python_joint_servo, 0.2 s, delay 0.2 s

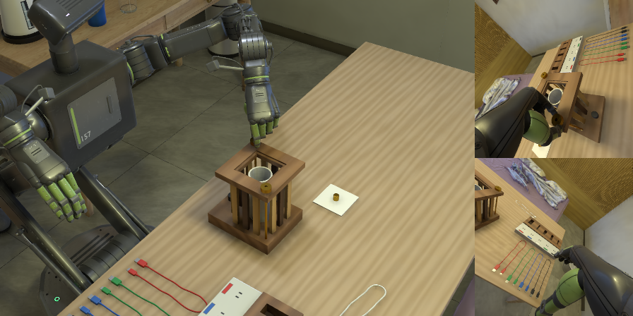R joints 7 116 31 116 -70 79 -143, 368 -326 307, 0 0 -100, 100 0 0, 96, tips 15 -12 123, 21 106 124, 4 106 125, -13 107 122, -28 104 102. L joints 112 47 -91 96 103 -67 7, 510 147 213, -1 0 -100, -72 70 1, 9, tips 14 -29 124, 15 -63 125, 7 -44 63, -10 -41 57, -21 -41 51. Torso joints 250. Base. Camera 1195 -808 1128, -47 61 -64, 80 59 -3
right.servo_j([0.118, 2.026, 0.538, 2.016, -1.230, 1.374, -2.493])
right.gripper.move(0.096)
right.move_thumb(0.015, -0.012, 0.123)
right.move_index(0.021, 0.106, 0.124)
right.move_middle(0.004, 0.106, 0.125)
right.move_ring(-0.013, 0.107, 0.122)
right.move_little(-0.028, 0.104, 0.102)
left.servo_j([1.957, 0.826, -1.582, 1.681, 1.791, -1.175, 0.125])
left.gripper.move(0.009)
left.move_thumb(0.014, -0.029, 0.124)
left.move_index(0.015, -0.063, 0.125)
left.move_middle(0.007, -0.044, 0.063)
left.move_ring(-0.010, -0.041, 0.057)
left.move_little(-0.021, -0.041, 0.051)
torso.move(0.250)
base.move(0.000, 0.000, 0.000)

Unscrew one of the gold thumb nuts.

right.servo_j([0.119, 2.021, 0.534, 2.023, -1.235, 1.372, -2.490])
left.servo_j([2.113, 0.708, -1.742, 1.832, 1.426, -1.381, 1.164])
left.gripper.move(0.000)
left.move_thumb(0.018, -0.045, 0.119)
left.move_index(0.018, -0.046, 0.119)
left.move_middle(0.007, -0.045, 0.063)
left.move_ring(-0.011, -0.043, 0.056)
left.move_little(-0.021, -0.042, 0.051)
torso.move(0.252)
